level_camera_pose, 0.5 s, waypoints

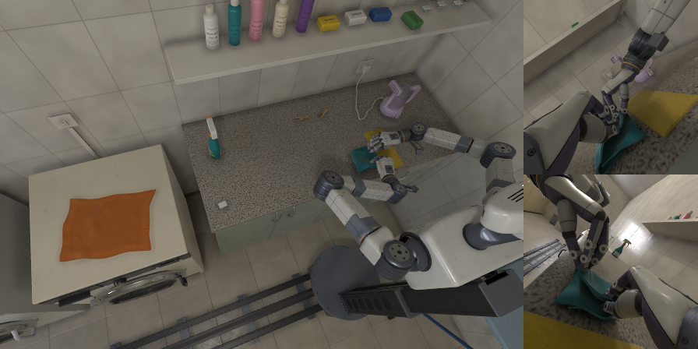R 673 1154 702, -49 87 -8, -85 -50 -15, 3, tips 15 35 126, 22 53 127, 4 54 127, -13 52 122, -28 52 110. L 679 1124 616, 0 82 57, 0 57 -82, 0, tips 15 -39 125, 22 -50 126, 4 -53 126, -13 -47 121, -28 -49 110. Base. Camera 1196, 9 90 42, 100 -10 0
R668788426451587492415450485003t500500500i500500500m500500500r500500500l500500500 L670781404500582557500557418000t500500500i500500500m500500500r500500500l500500500 B500500500

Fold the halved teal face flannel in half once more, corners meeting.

R666782427456589488414454477000t504539482i497478490m501488494r500495500l500497500 L671782406498582557504557418000t504464481i496519490m501511494r500499500
